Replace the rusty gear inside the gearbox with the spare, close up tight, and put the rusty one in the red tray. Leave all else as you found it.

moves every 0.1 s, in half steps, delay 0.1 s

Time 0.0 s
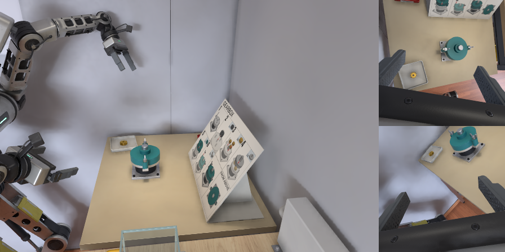C526 R410608412523543587588530462110e365646344 L437573528550581471483476404110e358538493

hold
R500496500 L500496500
R500484500e500484500 L500484500e500484500
R500468500e500468500 L500468500e500466500
R500454500e501456498 L500454500e500458500
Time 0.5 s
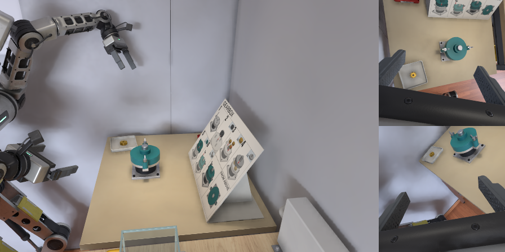C526 R410606412523543587588530462110e365645344 L437570528550581471483476404110e358537494

R500450500e505450496 L500450500e501458503
R500452500e504452497 L500452500e499458502
R500456500e503458499 L499456502e499458502
R500460500e499462502 L500460500e500460500
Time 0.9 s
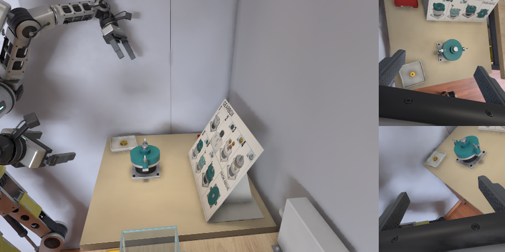C526 R410595412523543587588530462110e366634343 L437559528550581471483476404110e358527494

R500460500e499460502 L500460500e500460500
R500462500e497462501 L500462500e501460498
R500464500e497462501 L500464500e501460498
R500472500e493470505 L500472500e502460496
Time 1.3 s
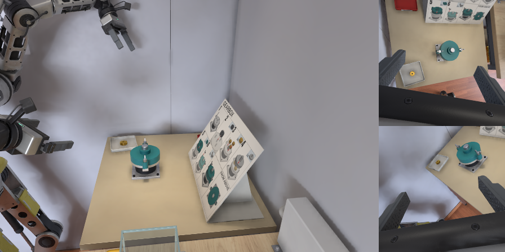C526 R410586412523543587588530462110e366625343 L437551528550581471483476404110e358518494

Le501476498
R500498500
hold
hold
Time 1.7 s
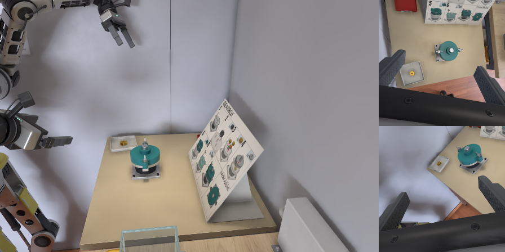C526 R410584412523543587588530462110e365622344 L437548528550581471483476404110e358513493

hold
L500498500 E500499
E500485
E500457
E468454
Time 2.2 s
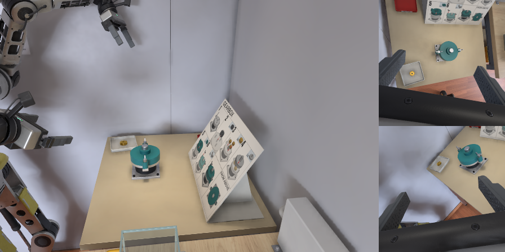C526 R410584412523543587588530462110e365622344 L437548528550581471483476404110e358513493

E448491
E456552
E476593
E492601
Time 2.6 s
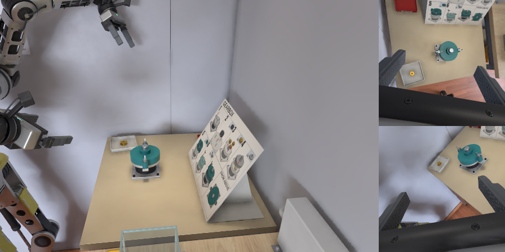C526 R410584412523543587588530462110e365622344 L437548528550581471483476404110e358513493

E497579
hold
hold
hold
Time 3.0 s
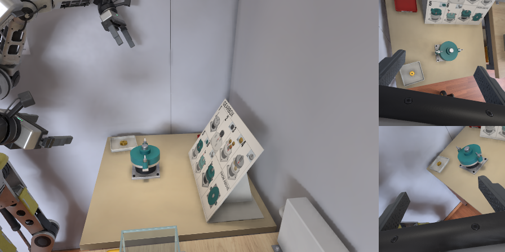C526 R410584412523543587588530462110e365622344 L437548528550581471483476404110e358513493

hold
hold
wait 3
Le491492508
hold
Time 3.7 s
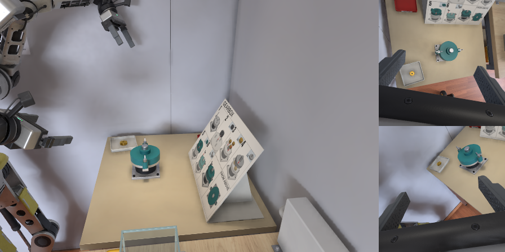C526 R410584412523543587588530462110e365622344 L437548528550581471483476404110e358513493

hold
hold
hold
B506500500
B518500499
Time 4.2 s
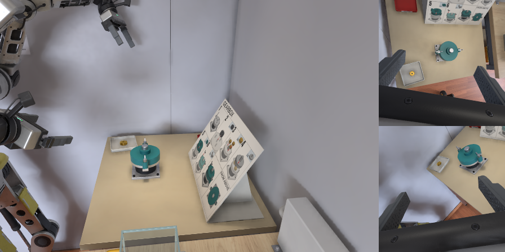C526 R410584412523543587588530462110e365622344 L437548528550581471483476404110e357512494

B533500499
B546500499
B554500499
B556500498
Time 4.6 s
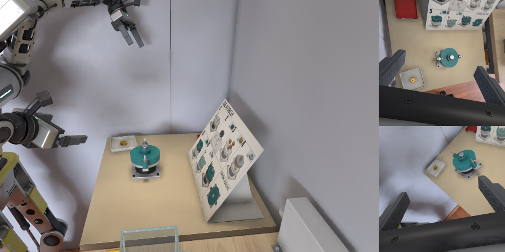C526 R422584413523543587587530462110e377622346 L449548530551581471483476404110e370512496

B552500498
B543500499
B530500499
B514500500
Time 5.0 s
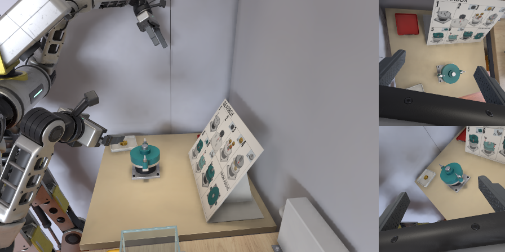C526 R445584417523543587587530462110e399621349 L473548533550582471483476404110e392512500

hold
hold
hold
hold
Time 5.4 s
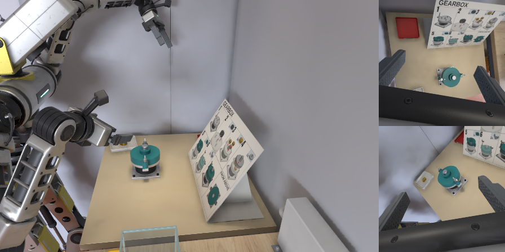C526 R448584417524543587587530462110e403621349 L475548533550581471483476404110e396512500

hold
hold
hold
hold
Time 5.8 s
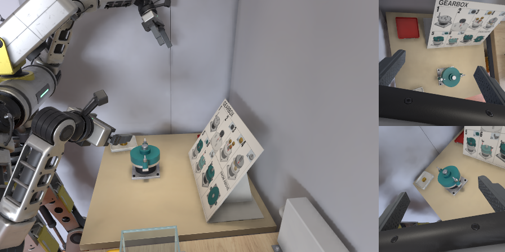C526 R448584417524543587587530462110e402621349 L475548533550581471483476404110e396512500

R503502505500498500500
R503502509500496500500
R506502514501494502500e514502508
R508506521501492502500e521502514
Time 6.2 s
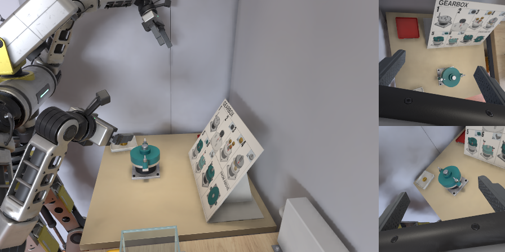C526 R448584418522543588588530463110e403621350 L476548533550581471483476404110e396512500

R509508528499490502500e525502516
R509508532499488504500e528500517
R510508538499486504500e532498520
R511512547497484503500e535498523
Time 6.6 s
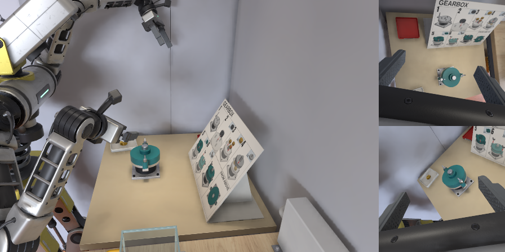C526 R450586425513544589590533471110e409622353 L476548533550581471483476404110e396512500

R509514553495482503500
R508514559495480503500
R504516564493480502500
R503522568490478499500e547484533
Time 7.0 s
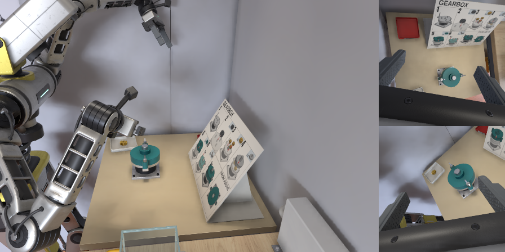C526 R452589437499547588593534483110e417620359 L476548533550581471483476404110e396512500

R498524570486478498500e547476533
R496528572484478499500e548472535
R494532571480476496500e549468538
R491536566476476495500e547464537
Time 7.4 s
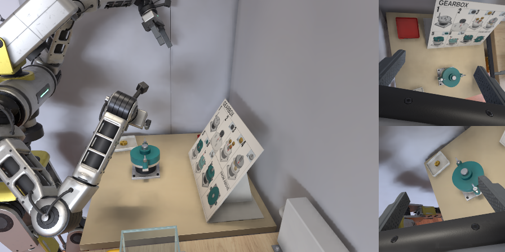C526 R452595452485557581595532496110e428615367 L475548533550581471483476404110e396512500

R490540562475478493500e544460540
R489546557472480490500e541456537
R492550548470482489500e539452537
R497552539468482488500e535450535
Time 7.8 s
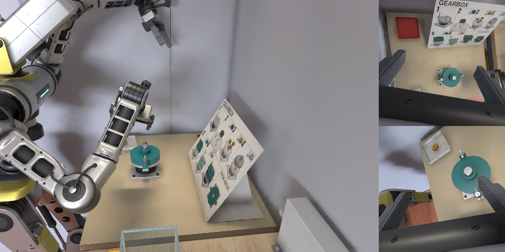C526 R449604466476573564596526506110e438607375 L476548533550581471483476404110e396512500

R500552529469484487500e532448534
R504552520467486484500e526448531
R510552509467488484500e523448530
R515548500468490482500e519450528
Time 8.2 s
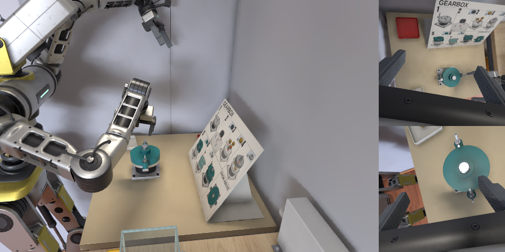C526 R450616471478589541598518512110e445596383 L476548533550581471483476404110e396512500

R521542494470492483500e515452525
R524536488472494483500e512456524
R525532485473494484500e509456519
R527526481475496484500e507460519
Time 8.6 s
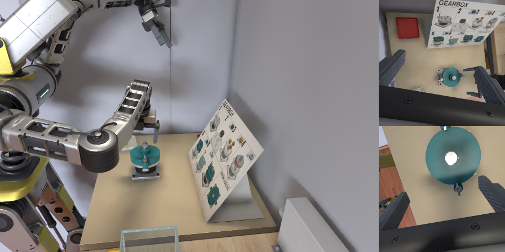C526 R455625470489598519599509515110e448585389 L476548533550581471483476404110e396512500

R527520481479498487500e505468518
R523516484483498489500e503472511
R519512485486498492500e502480509
R514506487492498493500e502484507
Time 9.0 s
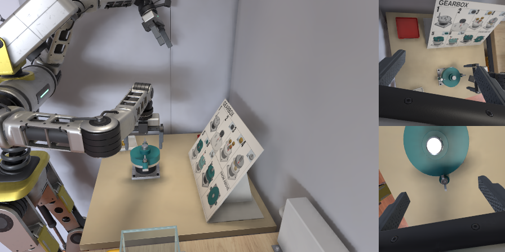C526 R460629466498600504599502516110e449578392 L476548533550581471483476404110e396512500

R509504492495500496500
hold
hold
hold
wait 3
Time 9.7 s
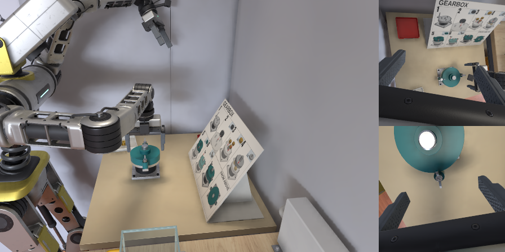C526 R461630465500600500599500516110e449576393 L476548533550581471483476404110e396512500

hold
R495526503500500500460
R491550503498500499460
R493554504498500499460
R498546501500500500460
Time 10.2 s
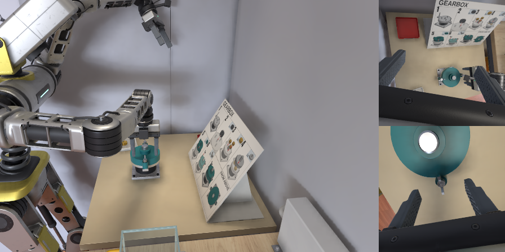C526 R460637465500600499599500516068e449578394 L476548533550581471483476404110e396512500

R500528500
hold
R500500500
hold
hold
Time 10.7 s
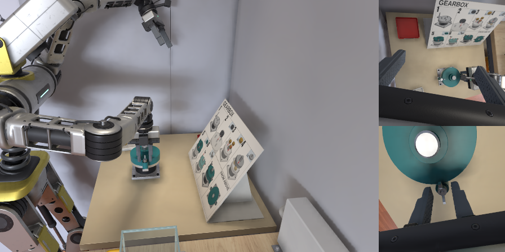C526 R460642465500600500599500516030e449582394 L476548533550581471483476404110e396512500

hold
R500500500500500500470
hold
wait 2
R500500500500488500500
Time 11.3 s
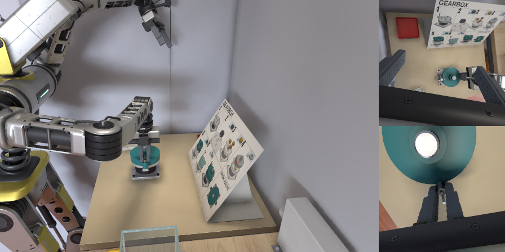C526 R460642465500600500599500516013e449582394 L476548533550581471483476404110e396512500

R500500500500464500500
R500498500500438500500
R500498500500414500500
R500498500500398500500
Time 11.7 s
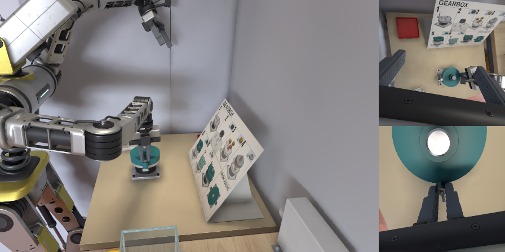C526 R460642465500600500591500541013e449581394 L476548533550581471483476404110e396512500

R500498500500392500500
R500498500500400500500
R500498500500412500500
R500498500500436500500
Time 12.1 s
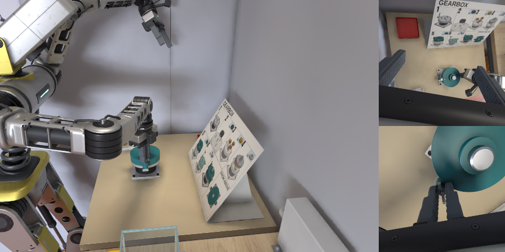C526 R460642465500600500538500592013e449581394 L476548533550581471483476404110e396512500

R500498500500470500500
R500498500500492500500
hold
hold
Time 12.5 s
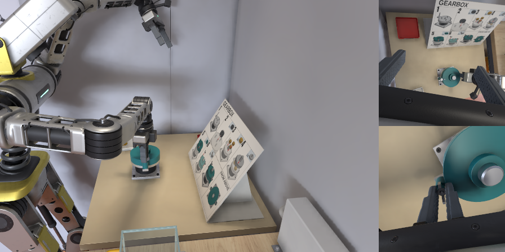C526 R460642465500600500510500600013e449581394 L476548533550581471483476404110e396512500

hold
hold
R502498501
hold
hold
R502496501500500500531
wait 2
R498502499
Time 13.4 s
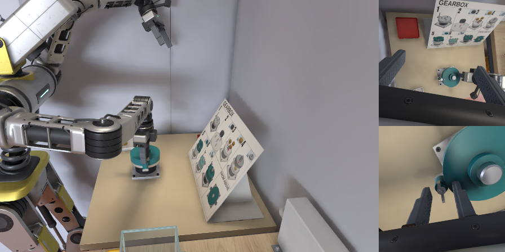C526 R460641465500600500510500600044e449580394 L476548533550581471483476404110e396512500

R497500495
R498498487
R489496482
R471496485
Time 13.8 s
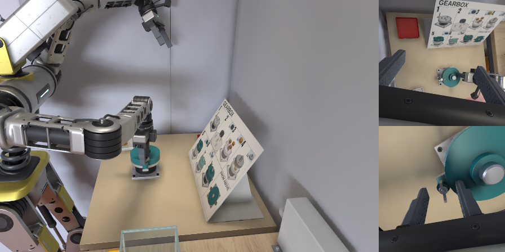C526 R460641464500600500510500600044e449580393 L476548533550581471483476404110e396512500

R465498483
R474500474
R493500467
R513500464
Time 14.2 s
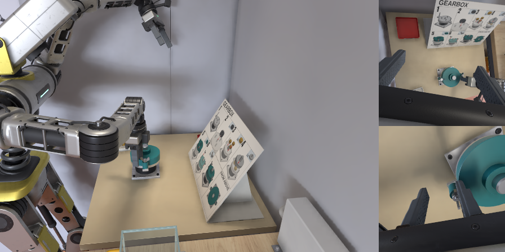C526 R454640460501600500510500600045e449580388 L475548533550581471483476404110e396512500

R529500471
R542500483
R544500498
R542500512
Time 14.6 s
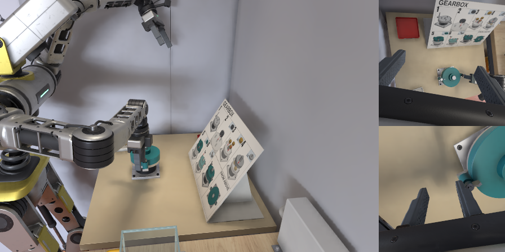C526 R459640454500600500509500600044e447580383 L475548533550581471483476404110e396512500

R526500526
R508500536
R490500535
R473500529
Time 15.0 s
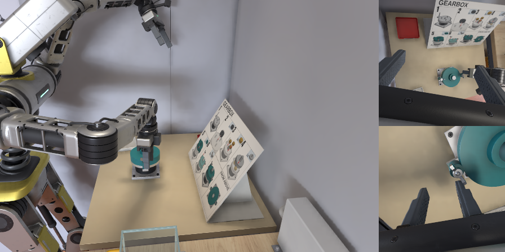C526 R465640459500600499510501600044e449580389 L475548533550581471483476404110e396512500

R459500519
R453500505
R458500488
R473500471e495490467
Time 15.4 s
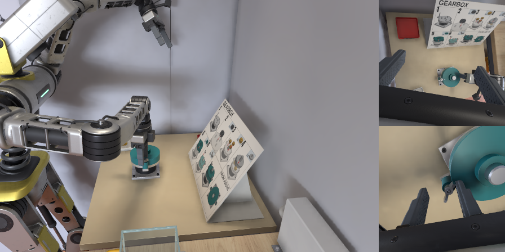C526 R457640463500600500510500600044e449580391 L476548533550581471483476404110e396512500

R491500466e494492465
R510500465
R527500471
R543500481
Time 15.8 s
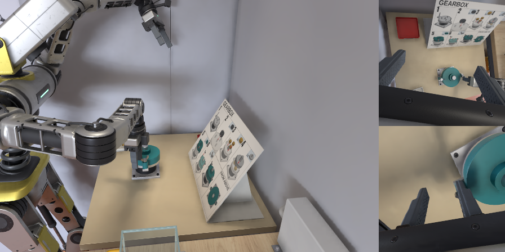C526 R455640456500600500510500600044e448579385 L475548533550581471483476404110e396512500

R546500499
R544500515
R528500527
R509498534
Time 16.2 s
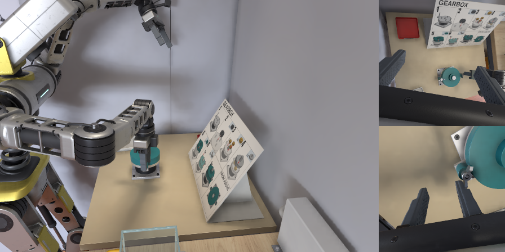C526 R464640455500600500510500600044e448579385 L476548533550581471483476404110e396512500

R490498535
R472500531
R459500519
R453500503
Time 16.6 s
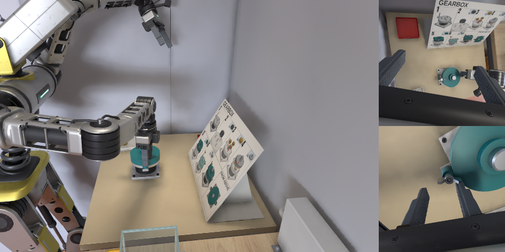C526 R462640462500600499510501599044e449579391 L476548533550581471483476404110e396512500

R458500486
R473500471
R491500466
R508500465
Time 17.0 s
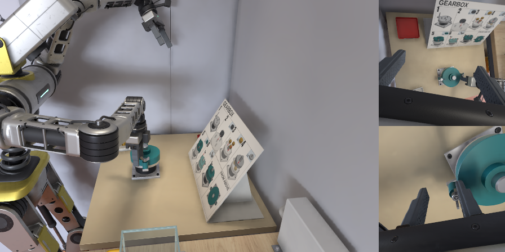C526 R455640460501600500510500600045e449579388 L476548533550581471483476404110e396512500

R527500471
R543500481
R546500499
R542500514
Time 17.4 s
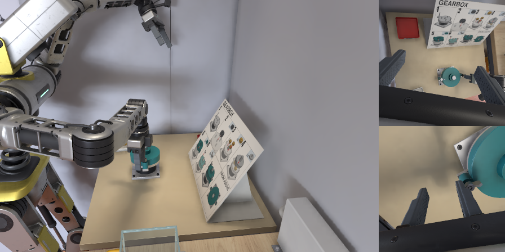C526 R459640454500600500509500600044e448579383 L475548533550581471483476404110e396512500

R525500528
R509500534
R492498535
R473498529
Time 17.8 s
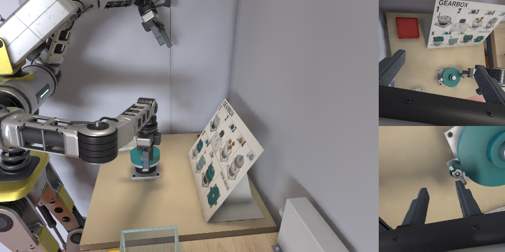C526 R465640459500600499510501600044e449580389 L475548533550581471483476404110e396512500

R459500519
R451500502
R458500486
R472500473
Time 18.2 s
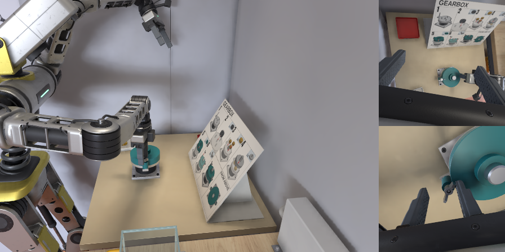C526 R457640462500600500510500600044e449580391 L476548533550581471483476404110e396512500

R491500466
R511500464
R527500471
R542500483
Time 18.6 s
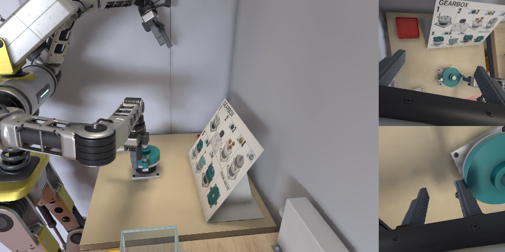C526 R455640456500600500510500600045e448580384 L475548533550581471483476404110e396512500

R546500499
R542500514
R525500528
R509498534
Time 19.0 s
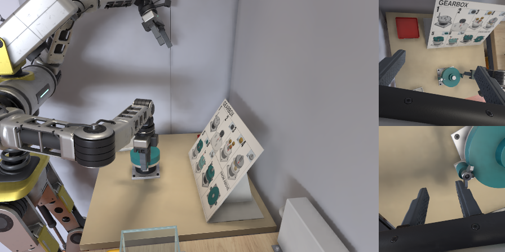C526 R464640455500600500510500600044e448580385 L476548533550581471483476404110e396512500

R492498535
R472500531
R469502526e502492513
R481506522e502498515
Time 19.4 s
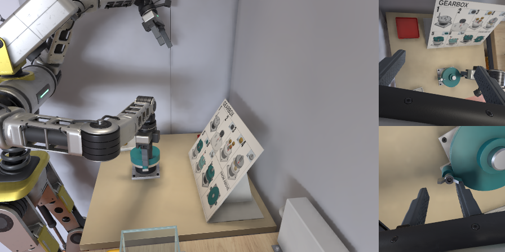C526 R462640462500600499510501599044e449580391 L476548533550581471483476404110e396512500

R495504515e502500515
R500504508e500504506
Re500502500
hold
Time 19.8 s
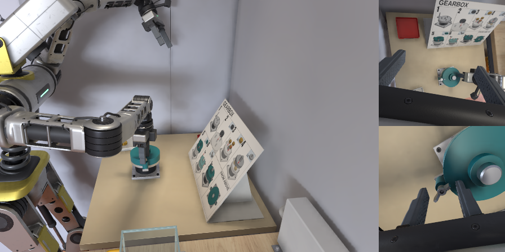C526 R460641465500600500510500600044e449580394 L476548533550581471483476404110e396512500

hold
R502498501500500500460
R500500500500500500460
R500500500500500500460
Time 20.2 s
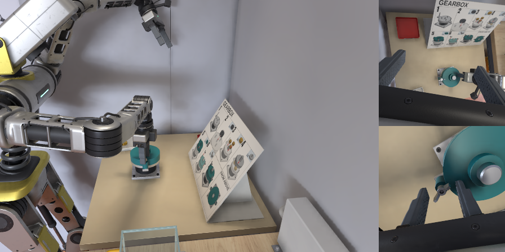C526 R460641465500600500510500600042e449579394 L476548533550581471483476404110e396512500

R500500500500500500487
hold
hold
R500498500500488500500
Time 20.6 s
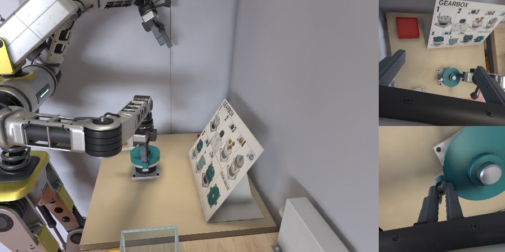C526 R460641465500600500510500600013e449579394 L476548533550581471483476404110e396512500

R500498500500466500500
R500496500500450500500
R500496500500444500500
R500496500500456500500
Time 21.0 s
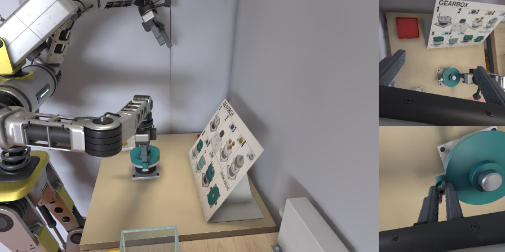C526 R460640465500600500488500599013e450579394 L476548533550581471483476404110e396512500

R500498500500480500500
hold
hold
hold
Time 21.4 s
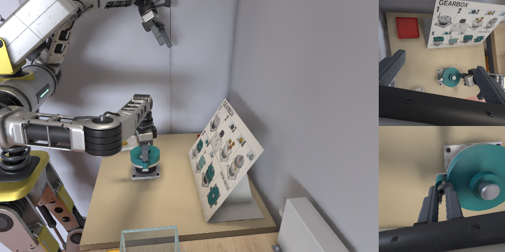C526 R460640465500600500469500595013e450579394 L476548533550581471483476404110e396512500

hold
R500502500
hold
R500502500
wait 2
R500480500
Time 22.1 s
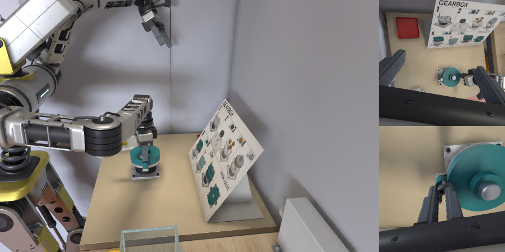C526 R460640465500600500469500595013e449579394 L476548533550581471483476404110e396512500

R495466494500506500500
R474484474500528500500
R453516453500552500500
R442538441502564501500
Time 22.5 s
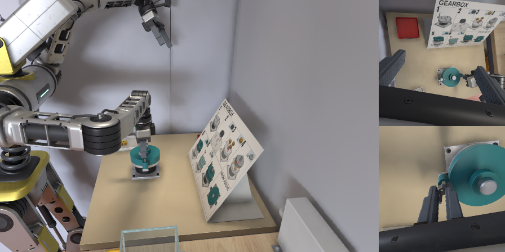C526 R458636463500600500477500597013e449577391 L476548533550581471483476404110e396512500

R442552441500566500500
R455570455499552502500
R473582471499534502500
R487580486
